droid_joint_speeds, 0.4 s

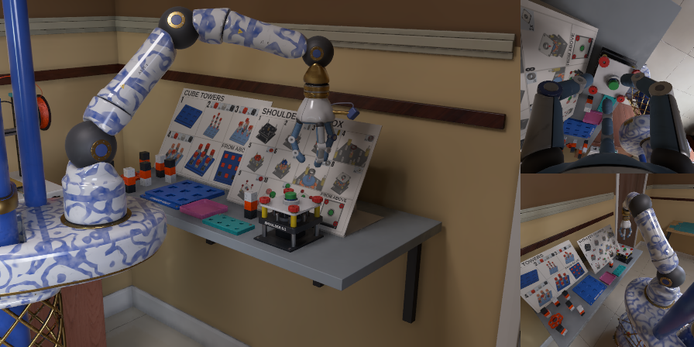R joints -15 38 -47 79 27 75 132, 563 -127 207, 0 0 -100, -96 -27 0, 46, tips 0 -32 147, 26 16 147, -26 15 147. Torso joints 498. Base. Camera -137 -1352 583, 40 87 -28, 91 -41 0

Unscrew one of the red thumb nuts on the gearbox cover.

[-0.02, 0.17, -0.13, -0.09, 0.19, 0.04, 0.84, 0.75, 0.000, 0.015, -0.005, -0.021, -0.013, -0.008, 0.021, -0.013, -0.008, 0.000, 0.000, 0.000, 0.000]
